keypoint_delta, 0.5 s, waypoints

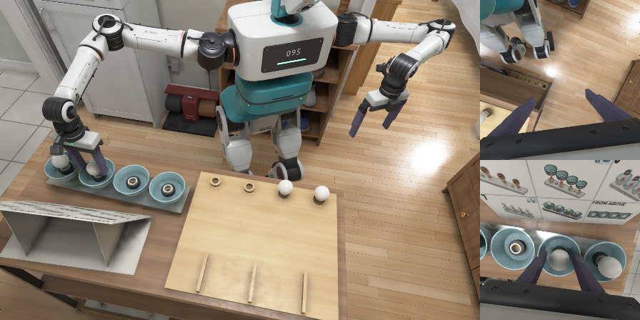R -455 826 584, 0 100 0, -98 0 21, 66. L 484 772 739, 0 100 0, 95 0 32, 128. Base. Camera 935, 3 79 61, 100 -3 0

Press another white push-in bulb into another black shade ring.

R500475500 L500500500 B500500500
